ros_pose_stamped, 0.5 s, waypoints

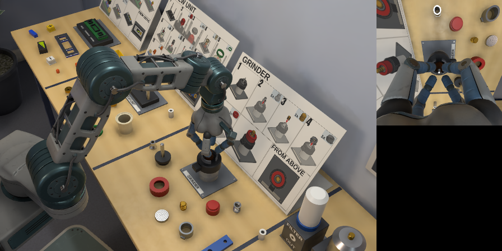R 453 -321 934, 0 0 -100, -41 91 0, 26, tips 0 -24 156, 22 0 156, 0 21 156, -22 0 156. Base. Camera -221 -796 1845, 54 45 -71, 64 -77 0
pose: {position: {x: 0.4529, y: -0.3209, z: 0.9337}, orientation: {x: 0.210, y: -0.978, z: 0.000, w: 0.001}}
gripper: {position: 0.0261}
thumb: {thumb_x: 0.0000, thumb_y: -0.0237, thumb_z: 0.1561}
index: {index_x: 0.0219, index_y: 0.0000, index_z: 0.1559}
middle: {middle_x: 0.0000, middle_y: 0.0214, middle_z: 0.1558}
ring: {ring_x: -0.0218, ring_y: 0.0000, ring_z: 0.1558}
base: {forward: 0.0000, left: 0.0000, turn_left: 0.000}

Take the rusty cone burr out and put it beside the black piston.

pose: {position: {x: 0.4534, y: -0.3210, z: 0.9145}, orientation: {x: 0.210, y: -0.978, z: 0.001, w: -0.001}}
gripper: {position: 0.0000}
thumb: {thumb_x: 0.0000, thumb_y: -0.0182, thumb_z: 0.1566}
index: {index_x: 0.0159, index_y: 0.0000, index_z: 0.1562}
middle: {middle_x: 0.0000, middle_y: 0.0159, middle_z: 0.1562}
ring: {ring_x: -0.0171, ring_y: 0.0000, ring_z: 0.1562}
base: {forward: 0.0003, left: 0.0000, turn_left: -0.001}
